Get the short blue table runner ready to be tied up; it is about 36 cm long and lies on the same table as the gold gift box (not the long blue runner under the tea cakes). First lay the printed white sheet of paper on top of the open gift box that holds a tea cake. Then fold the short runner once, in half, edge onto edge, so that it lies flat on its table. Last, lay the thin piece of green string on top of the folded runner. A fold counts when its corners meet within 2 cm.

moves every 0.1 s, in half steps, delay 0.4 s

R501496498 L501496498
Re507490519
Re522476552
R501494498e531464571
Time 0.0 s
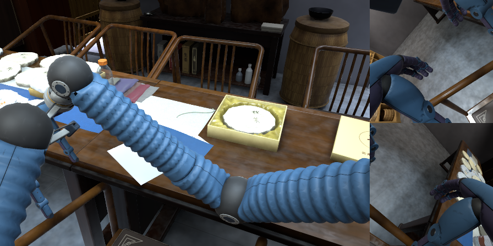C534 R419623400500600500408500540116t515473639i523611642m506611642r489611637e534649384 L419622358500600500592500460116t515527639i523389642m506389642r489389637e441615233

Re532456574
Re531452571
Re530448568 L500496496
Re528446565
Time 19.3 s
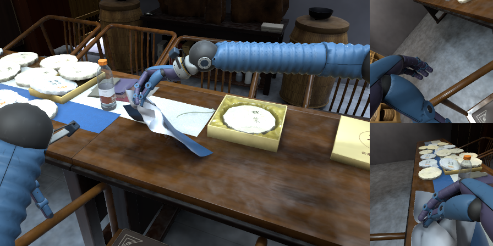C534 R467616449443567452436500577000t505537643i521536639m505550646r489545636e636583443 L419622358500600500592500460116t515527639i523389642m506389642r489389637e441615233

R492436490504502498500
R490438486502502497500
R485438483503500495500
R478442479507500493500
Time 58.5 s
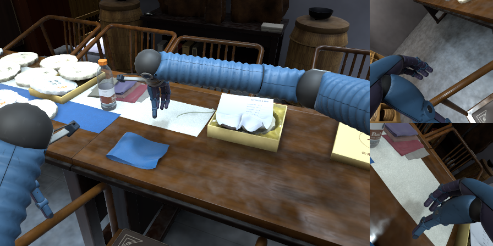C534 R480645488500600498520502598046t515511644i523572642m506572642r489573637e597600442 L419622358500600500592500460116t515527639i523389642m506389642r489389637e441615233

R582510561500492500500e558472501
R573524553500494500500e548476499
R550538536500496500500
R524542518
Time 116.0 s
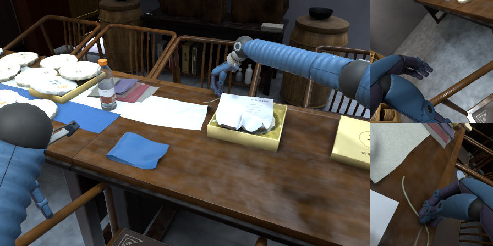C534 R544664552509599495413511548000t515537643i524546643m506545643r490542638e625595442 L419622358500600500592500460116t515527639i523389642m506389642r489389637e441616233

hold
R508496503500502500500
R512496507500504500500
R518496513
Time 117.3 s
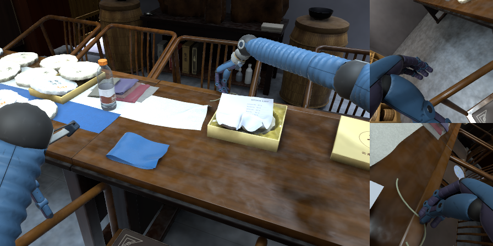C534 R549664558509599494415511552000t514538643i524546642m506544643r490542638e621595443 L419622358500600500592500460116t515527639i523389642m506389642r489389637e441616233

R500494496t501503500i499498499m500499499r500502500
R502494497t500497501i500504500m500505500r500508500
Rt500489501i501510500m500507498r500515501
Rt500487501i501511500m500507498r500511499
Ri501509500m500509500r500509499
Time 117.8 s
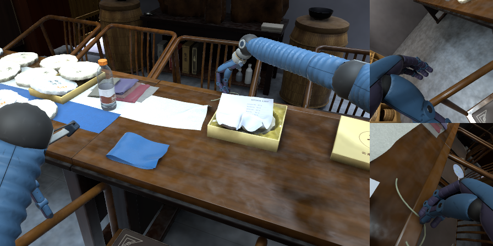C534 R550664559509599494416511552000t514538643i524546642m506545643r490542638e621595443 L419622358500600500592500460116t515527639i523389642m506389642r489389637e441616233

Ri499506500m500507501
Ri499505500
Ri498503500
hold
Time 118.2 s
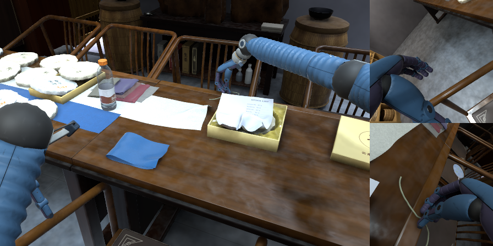C534 R550664559509599494416511552011t515528644i524555642m506552641r490555637e621595443 L419622358500600500592500460116t515527639i523389642m506389642r489389637e441616233

hold
hold
R502494497i500500501
R502492497
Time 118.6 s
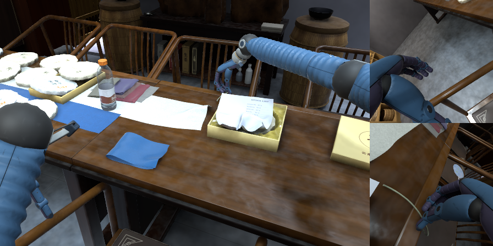C534 R550664559509599494416511552018t515525644i523560642m506558642r490558637e621595443 L419622358500600500592500460116t515527639i523389642m506389642r489389637e441616233

R500490496i501499501
R500490496
R502490497
R503490495i500499499
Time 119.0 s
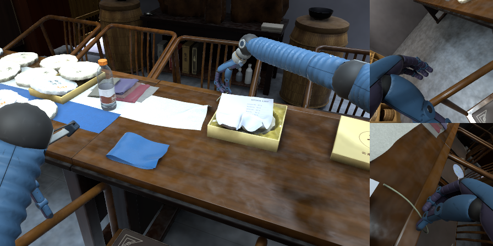C534 R550663559509599494416511552018t515525644i522560642m506558642r490558637e621595443 L419622358500600500592500460116t515527639i523389642m506389642r489389637e441616233

hold
hold
hold
hold
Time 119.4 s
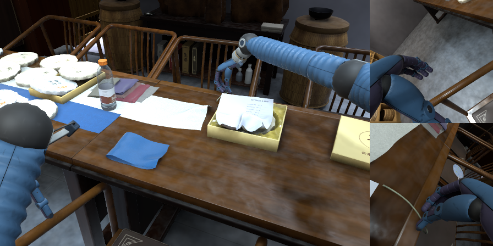C534 R550663559509599494416511552018t515525644i523559643m506558642r490558637e621595443 L419622358500600500592500460116t515527639i523389642m506389642r489389637e441616233

hold
R510496504500506500500t500498500i500502500m500502500r500502500
R517496511502512501500
R520496513502514501500
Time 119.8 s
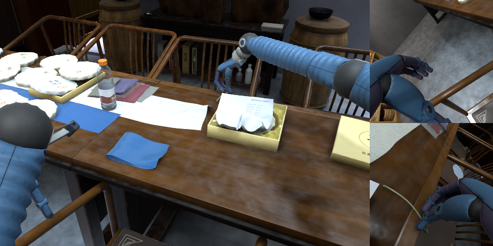C534 R550662559509599494416511552018t515525644i523558642m506558642r490558637e621594443 L419622358500600500592500460116t515527639i523389642m506389642r489389637e441616233

R522498514502514501500
R519502512500512500500
R515508507500510500500
R509514501
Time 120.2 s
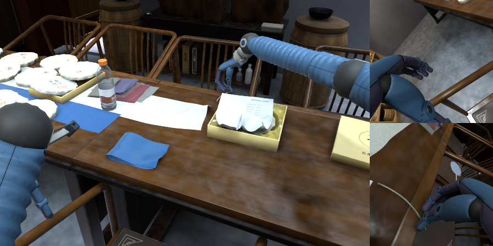C534 R552663561509599494419511557021t515524644i523560642m506559642r490560637e621594443 L419622358500600500592500460116t515527639i523389642m506389642r489389637e441616233

R506514499
R502508497
hold
hold
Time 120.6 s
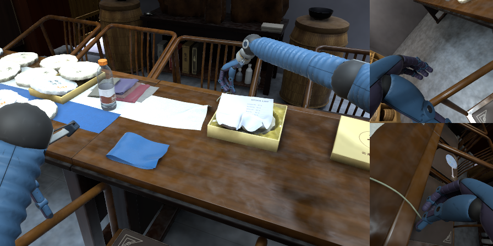C534 R556665564508599493424511564021t515524644i523560642m506560642r490560637e620595443 L419622358500600500592500460116t515527639i523389642m506389642r489389637e441616233

hold
hold
R503494495t500502500i500499500m500498500r500499500
Rt500505500i500496500m500495500r500496500
hold
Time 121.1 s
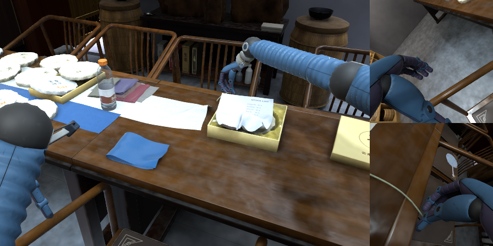C534 R556667564508599493424511564021t515524644i523560642m506560642r490560637e619596443 L419622358500600500592500460116t515527639i523389642m506389642r489389637e441616233

Rt500505500i500496500m500495500r500496500
Rt500504499i500496500m500495500r500496500
Rt500504499i500496500m500495500r500496500
Rt500504499i500496500m500495500r500496500
Rt500505499i500495500m500495500r500496500
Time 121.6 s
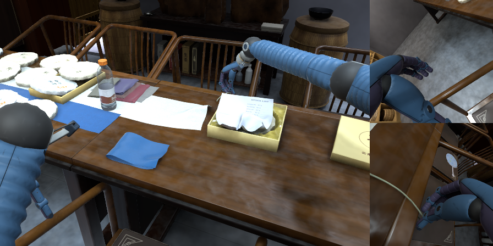C534 R556667564508599493423511564014t515527644i523557642m506556642r490557637e620596443 L419622358500600500592500460116t515527639i523389642m506389642r489389637e441616233

Rt500505499m500495500r500496500
Rt500505499i500495500m500495500r500496500
Rt500501500i500494500m500494499r500496500
Ri500494500m500494499r500496500
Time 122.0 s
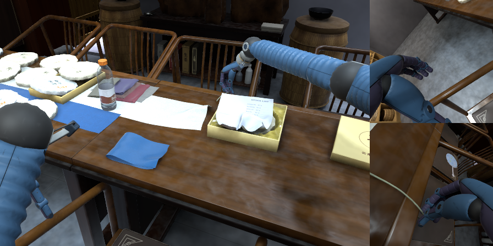C534 R556667564508599493424511564002t515533644i523552642m506550642r490552637e620596443 L419622358500600500592500460116t515527639i523389642m506389642r489389637e441616233

Ri499493499r500496500
Rt500505500i499497498m500498498r500496500
Rt500507500i498497498
R503492495m499498498
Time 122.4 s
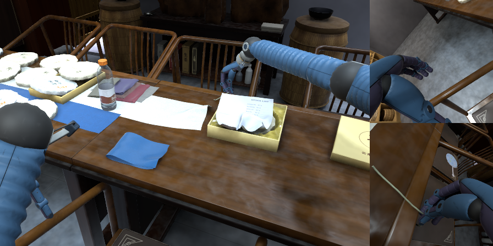C534 R556667564508599493424511564000t515536643i524548643m506546643r490547637e620596443 L419622358500600500592500460116t515527639i523389642m506389642r489389637e441616233

hold
Rt500505499
hold
hold
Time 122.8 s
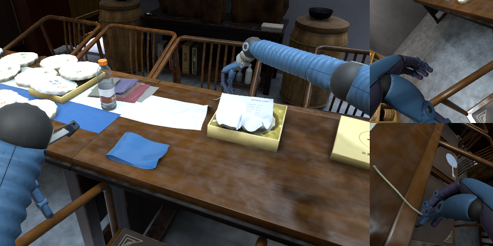C534 R556667564508599493424511564000t515535644i524546643m507545643r490542637e619596443 L419622358500600500592500460116t515527639i523389642m506389642r489389637e441616233

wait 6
R503494495
hold
hold
hold
R502484497t501506499
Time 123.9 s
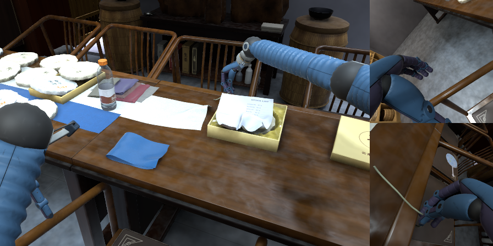C534 R556667564508599493423511564000t514535643i523546643m506545643r490542637e620596443 L419622358500600500592500460116t515527639i523389642m506389642r489389637e441616233

R503474499
R504466500
R504466498t501506500i499496498
R502466497
R502470497
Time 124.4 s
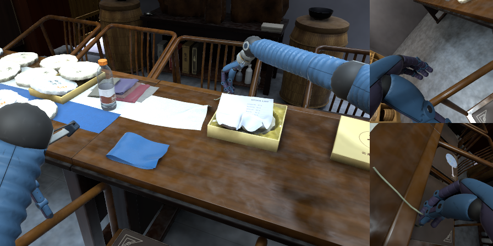C534 R556665564508599493424511564000t515536643i523546643m506545643r490542637e620595443 L419622358500600500592500460116t515527639i523389642m506389642r489389637e441616233

R502478497
Rt501507499
hold
hold
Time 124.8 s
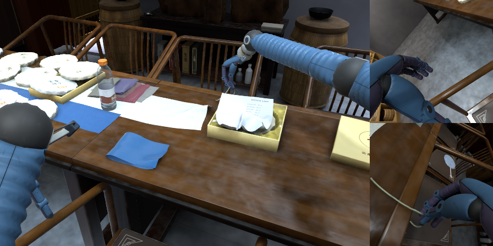C534 R556660565508599493423511564000t515536644i523546643m506545643r490542637e621593443 L419622358500600500592500460116t515527639i523389642m506389642r489389637e441616233

R501482494501502498500
R499466494m500496498
R497450493500504500500i499495498
R489442488498506499500
R478432482497506498500t501508499
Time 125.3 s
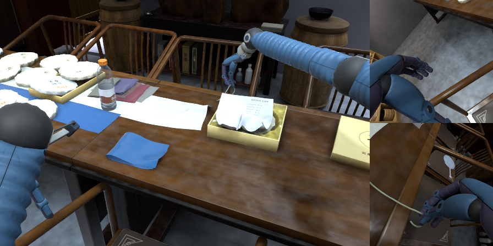C534 R556658565508599493424511564000t515536643i523546643m506545643r490542637e621592443 L419622358500600500592500460116t515527639i523389642m506389642r489389637e441616233

R465424473497508498500
R453424466498510496500
R441430458498510496500e480484506
R431442448497508498500
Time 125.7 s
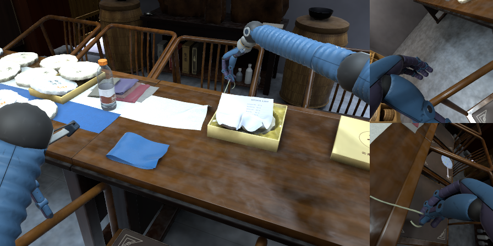C534 R555650564509599492426512566000t515536643i523546643m506545643r490542637e623589444 L419622358500600500592500460116t515527639i523389642m506389642r489389637e441616232

R431452440497508498500
R431464433498510499500
R434474428498512499500
R438484421498514499500
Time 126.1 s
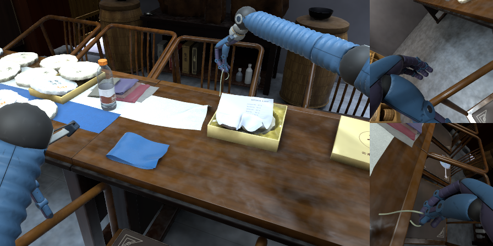C534 R545635557511599490430515570000t515536643i523546643m506545643r490542637e624584445 L419622358500600500592500460116t515527639i523389642m506389642r489389637e441616233

R440492418500516500500
R441496416500516500500
R443498415499514502500
R443498415499512502500
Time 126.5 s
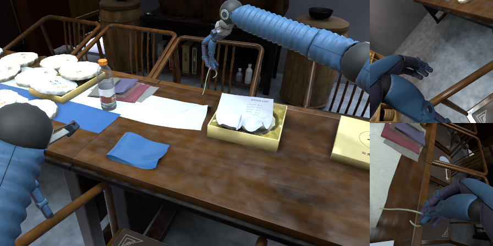C534 R530628544512599487436517575000t515536643i523546643m506545643r490542637e625583445 L419622358500600500592500460116t515527639i523389642m506389642r489389637e441616233

R443498417500512500500e477512502
R441498416498514499500e474514500
R443498415498514499500
R444500416500514500500
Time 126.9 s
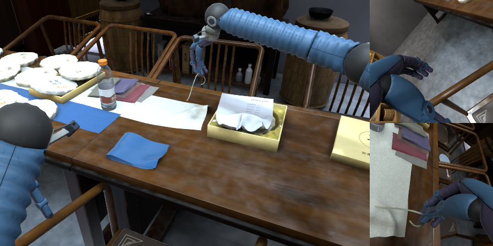C534 R517628526510599487445517582000t515536643i523546643m506545643r490542637e627584444 L419622358500600500592500460116t515527639i523389642m506389642r489389637e441616233

R443500417499514502500
R441498416499512502500
R441498416500512500500
R443500415500514500500
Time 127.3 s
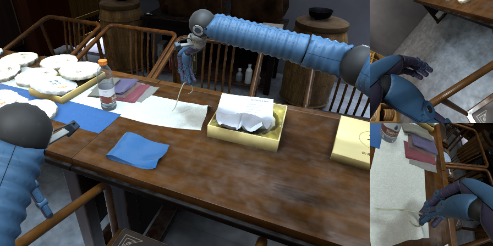C534 R504629508509599485454517587000t515536643i523546643m506545643r490542637e623586444 L419622358500600500592500460116t515527639i523389642m506389642r489389637e441615233

R443498415498514499500e443524497
R443498417498512499500
R443498417500512500500
R445500421500512500500
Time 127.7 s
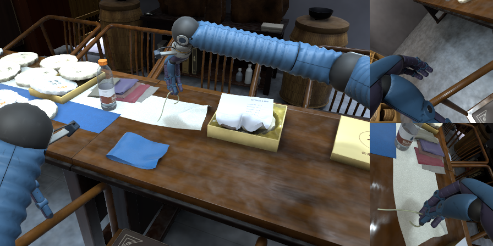C534 R492629491507599485462517591000t515536643i523546643m506545643r490542637e616591444 L419622358500600500592500460116t515527639i523389642m506389642r489389637e441615233

R451500427500512500500
R458498439500510500500
R467496451500508500500
R475496461500506500500
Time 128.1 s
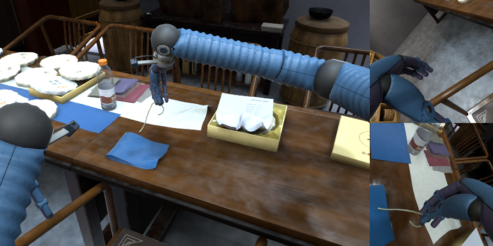C534 R479630473505599484472517594000t515536643i523546643m506545643r490542637e605596443 L419622358500600500592500460116t515527639i523389642m506389642r489389637e441615233

R483498471501504498500
R490496482
hold
hold
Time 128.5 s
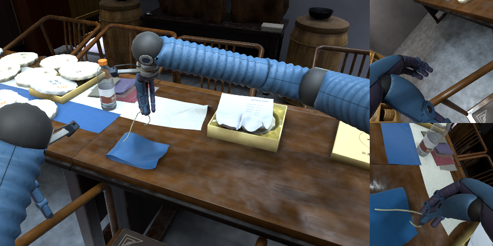C534 R470631460504599483479517596000t515536643i523546643m506545643r490542637e595600441 L419622358500600500592500460116t515527639i523389642m506389642r489389637e441615233

hold
hold
hold
R501498498e497498501
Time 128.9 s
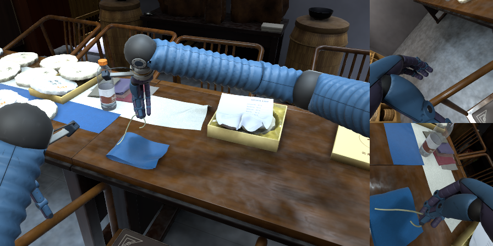C534 R467631456504599484481517597000t515536643i523546643m506545643r490542637e591602441 L419622358500600500592500460116t515527639i523389642m506389642r489389637e441615233

hold
R501496498
hold
hold
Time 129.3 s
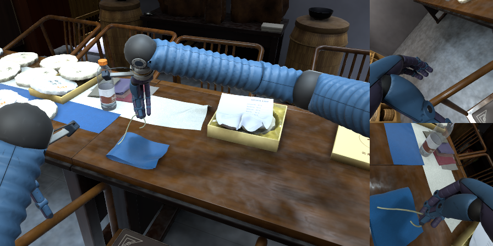C534 R467631456504599484481517597000t515536643i523546643m506545643r490542637e591602441 L419622358500600500592500460116t515527639i523389642m506389642r489389637e441615233

hold
hold
hold
hold
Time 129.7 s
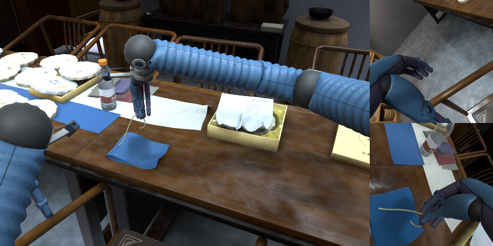C534 R467631456504599484481517597000t515536643i523546643m506545643r490542637e591601441 L419622358500600500592500460116t515527639i523389642m506389642r489389637e441615233

hold
hold
hold
hold
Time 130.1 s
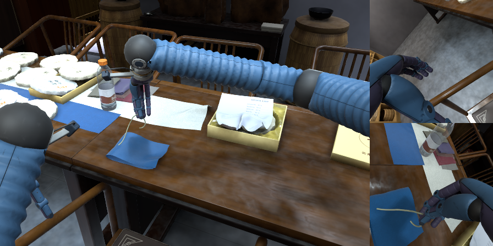C534 R467631457504599484481517597000t515536643i523546643m506545643r490542637e591601441 L419622358500600500592500460116t515527639i523389642m506389642r489389637e441616233

hold
hold
R506510499502506501500
R509528501503512502500
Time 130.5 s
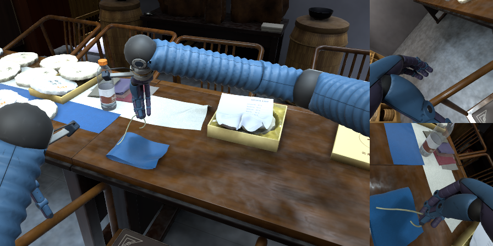C534 R467631457504599484481517597000t515536643i523546643m506545643r490542637e591601441 L419622358500600500592500460116t515527639i523389642m506389642r489389637e441616233

R513542501503516502500
R516546501503518502500
R519548500506516501500
R520548498507512500500
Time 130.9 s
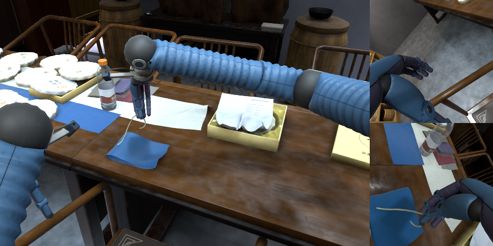C534 R467632457504599484483516597000t515536643i523546643m506545643r490542637e592601441 L419622358500600500592500460116t515527639i523389642m506389642r489389637e441615233

R523548498507510500500
R523546498509508501500e518510497
R519544496509504501500
R515540495512500500500
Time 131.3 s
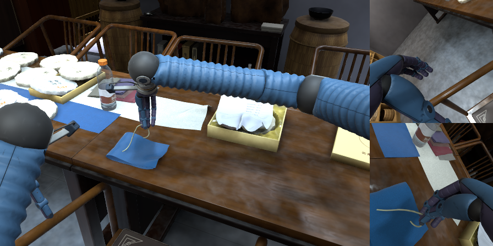C534 R470643457500599487494513599000t515536643i523546643m506545643r490542637e595605440 L419622358500600500592500460116t515527639i523389642m506389642r489389637e441616233

R512536496510500499500
R508524495507500500500
R505510496
hold
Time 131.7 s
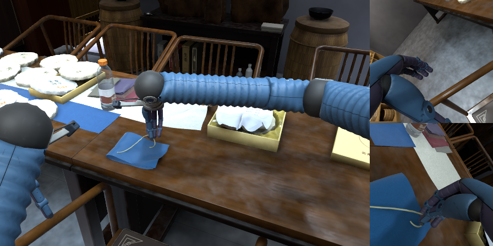C534 R474653458499600493500507600000t515536643i523546643m506545643r490542637e599607440 L419622358500600500592500460116t515527639i523389642m506389642r489389637e441615233

hold
hold
Rt501505500i499498499m500499499r500502501
Rt500493501i500509500m500510500r499513502
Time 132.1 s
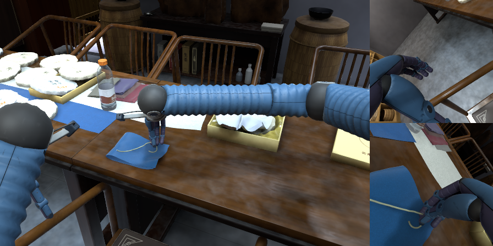C534 R476660458500600498500502600000t515536643i523546643m506545643r490542637e601609439 L419622358500600500592500460116t515527639i523389642m506389642r489389637e441615233

Rt500480501i500516499m500520500r500520501
Rt500476501i500521500m500523500r500524501
Rt500482500i500517500m500516499r501514499
Rr500510499
hold
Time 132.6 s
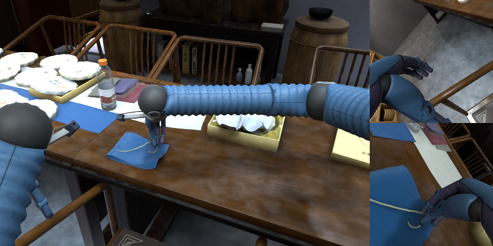C534 R476660458500600498500502600002t515534644i523551643m506551643r489549639e601609439 L419622358500600500592500460116t515527639i523389642m506389642r489389637e441615233

hold
hold
hold
R501476498t500503500i500496500m500497500r500496500
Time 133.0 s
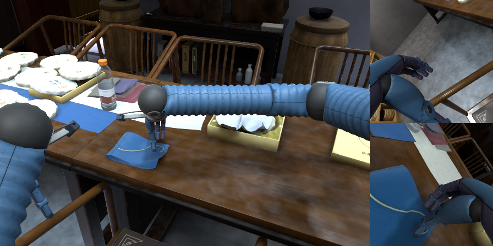C534 R476660458500600498500502600043t515512644i523570642m506570642r490569638e601609439 L419622358500600500592500460116t515527639i523389642m506389642r489389637e441615233

R502454501500502500500t500505500i500494500m500495500r500495500
R509438508500504500500r500495500
R521436520500504500500t500502500i500498499m500499500
R538452540499506502500t500506501i500496499m500498500e529472511
R554476557497506501500t500501500i500500499m500499500e545470511
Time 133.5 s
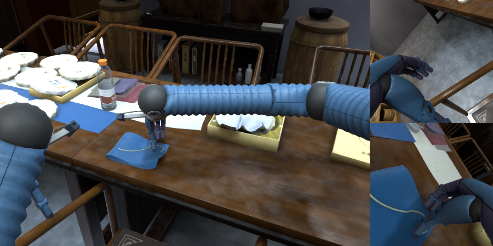C534 R476658458500600498500502600043t515512644i523570642m506570642r489571638e601609439 L419622358500600500592500460116t515527639i523389642m506389642r489389637e441615233

R562492567498506499500i500501501e551472508
R564498568498504499500
R562498567500504500500
R563498565500506500500
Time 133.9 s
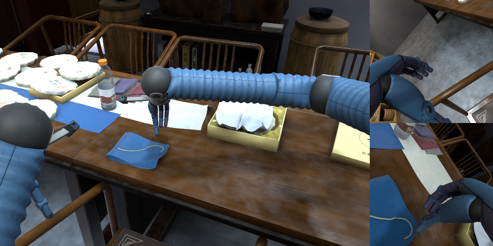C534 R481647463499600498503502600033t515517645i523564642m506566642r489566638e605604441 L419622358500600500591500460116t515527639i523389642m506389642r489389637e441615233

R562500567498506499500
R560506566
R555524560500504500500
R546542550
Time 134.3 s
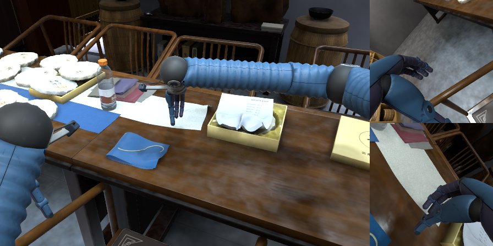C534 R494647478499600496507504600033t515518644i523566643m506565642r489566638e617597443 L419622358500600500592500460116t515527639i523389642m506389642r489389637e441615233

R533552535
R521550520e504506498
R511540509
R505524503
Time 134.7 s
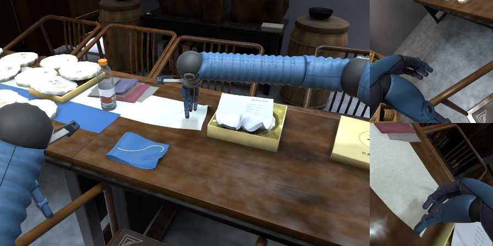C534 R506650492500600495510505599033t515517644i523566643m506565642r489566638e626592443 L419622358500600500592500460116t515527639i523389642m506389642r489389637e441616233

R503512499
hold
hold
hold
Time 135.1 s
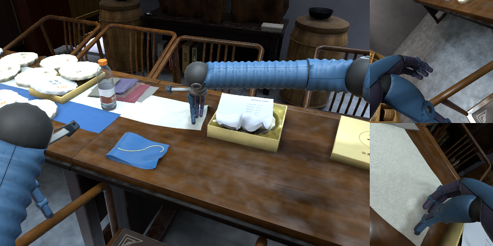C534 R511661498500600495511505599033t515518644i523566643m506565642r489566638e628592442 L419622358500600500592500460116t515527639i523389642m506389642r489389637e441615233

R500498493
R495498485i500500499
R493498477
R493496474499500502500
R494496472
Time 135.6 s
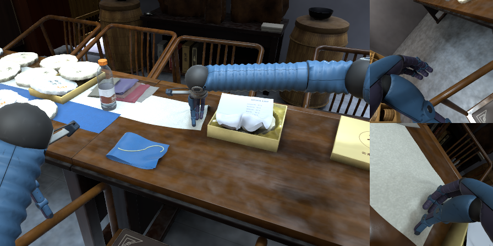C534 R512663498500600495510505599032t515518644i523565642m506565642r489566638e628593442 L419622358500600500592500460116t515527639i523389642m506389642r489389637e441615233

R494498472
R493496474i500500501
R492496476
R494498480
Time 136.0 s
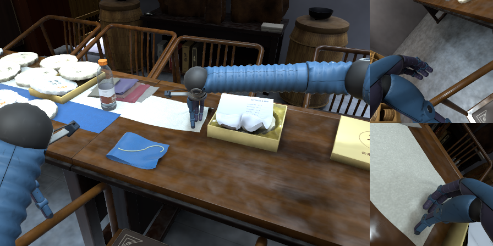C534 R510664495499600495511505599032t515518644i523565642m506565642r489566638e628593442 L419622358500600500592500460116t515527639i523389642m506389642r489389637e441615233

hold
hold
hold
R501474498500496500500t500495500i500503500m500504500r500504500
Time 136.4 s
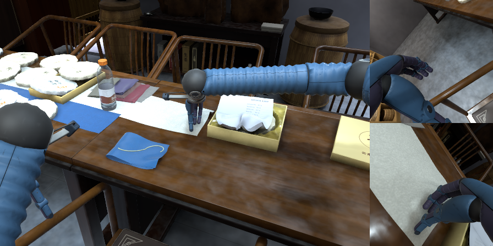C534 R509663490499600495511505599032t515518644i523565642m506565642r489566638e628594442 L419622358500600500592500460116t515527639i523389642m506389642r489389637e441615233

R499448497500490500500t500491499i500508499m500507500r500507500
R498420496503488499500t500489499i500510499m500510500r500510500
R496404495503486499500t500490499i500510500m500510500r500510500
R493394496503484499500
